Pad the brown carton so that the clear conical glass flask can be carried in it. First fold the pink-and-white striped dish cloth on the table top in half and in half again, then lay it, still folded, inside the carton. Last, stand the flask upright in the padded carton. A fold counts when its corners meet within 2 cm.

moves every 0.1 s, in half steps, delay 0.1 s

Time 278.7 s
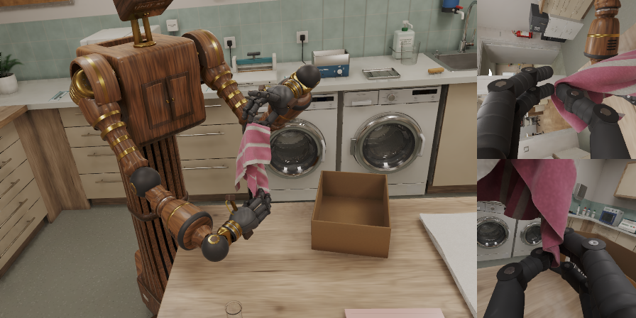C528 R504674502563486577570466437000t500493645i523494644m500508649r477494644e411661518 L500612507424533444522594527000t500508644i523487647m500491646r477397628e504652586

hold
hold
hold
hold
hold
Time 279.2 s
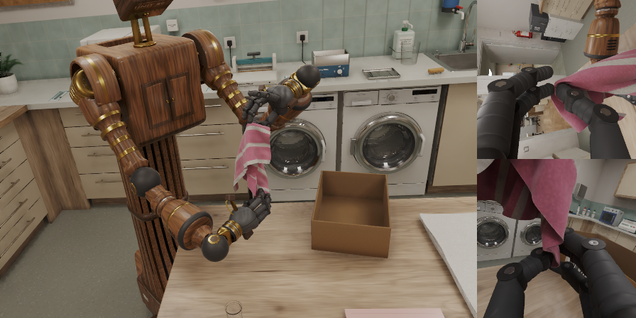C528 R504674502563486577570466437000t500493645i523494644m500508649r477494644e411661518 L500612507424533444522594527000t500508644i523487647m500491646r477397628e504652586

R488490488493506496500 L504500505500498500500
R475480476483512493500 L508504510500494500500
R460470465477516489500 L510506515500490500500
R451462457470520484500 L513504517498488499500
R444456453466524482500 L517506522498486499500
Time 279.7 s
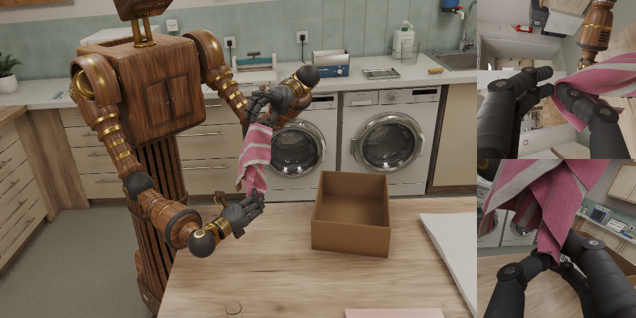C528 R498669495569493572561453436000t500493645i523494644m500508649r477494644e404665519 L502613509427533440520594528000t500508644i523487647m500491646r477397628e505654589

R447452452465524481500 L522510525500484500500
R453444458459524483500 L526512527500482500500
R460436469458524485500 L526512527500480500500
R471426483457524486500 L523516528500480500500
R480418495453522489500 L522522525501480498500
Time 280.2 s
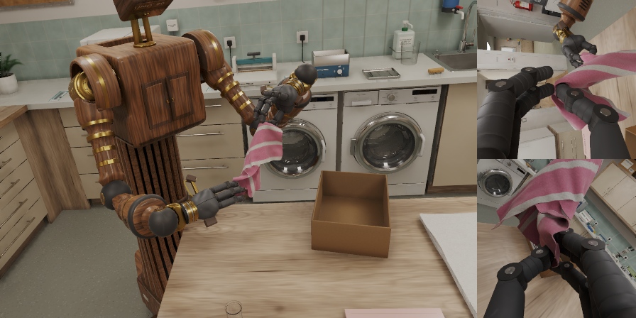C528 R484651483586507551535420452000t500494645i523494644m500508649r477493644e382671517 L510617516440534427515594531000t500508644i523487647m500491646r477397628e510660605

R484416500453520489500 L520528521501482498500
R485416498453520489500 L517530519501484498500
R487418499454522491500 L514534515503484499500
R489416503457520491500 L512536512503484499500
R498418511463516492500 L507538509503486499500
